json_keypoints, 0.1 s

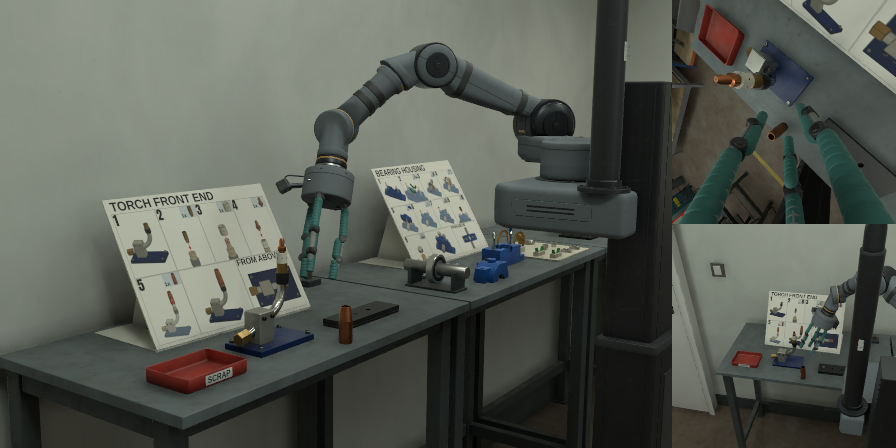R 420 376 978, -14 41 -90, 97 -14 -22, 53. Base. Camera -574 1620 1306, 60 -79 -15, -80 -61 0
{"arm": {"points": [436.6, 327.2, 1086.7, 384.4, 381.2, 986.3, 454.6, 370.9, 970.6]}, "base": [0.0, 0.0, 0.000]}

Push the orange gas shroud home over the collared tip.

{"arm": {"points": [436.0, 300.3, 1060.5, 379.6, 363.9, 968.3, 449.2, 355.4, 948.6]}}
